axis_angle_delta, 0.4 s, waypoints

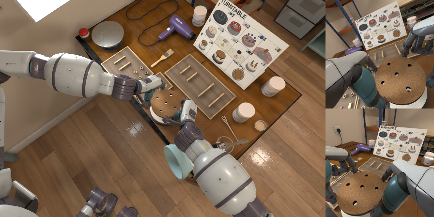R 758 -88 879, 7 47 -88, 99 -13 1, 60, tips 19 3 154, 20 110 155, 9 56 78. L 774 37 876, -1 -15 -99, -99 13 -1, 59, tips 20 -3 154, 20 -108 155, 9 -56 79. Base. Camera 481 -184 1695, 29 18 -94, 51 -86 -1

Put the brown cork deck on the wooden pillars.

right position: -0.2 0.4 -0.5; rotation: 0.71 -0.14 -0.69 0.6; gripper: 4.5; thumb: 0.7 0.8 0.2; index: 0.1 -0.5 0.1; middle: 0.0 -0.1 0.0
left position: -0.3 -0.2 -0.5; rotation: 0.01 0.05 -1.00 0.5; gripper: 4.4; thumb: 0.4 -0.7 0.1; index: 0.2 0.9 0.0; middle: 0.0 0.0 0.0
base: 0.0 0.0 0.0
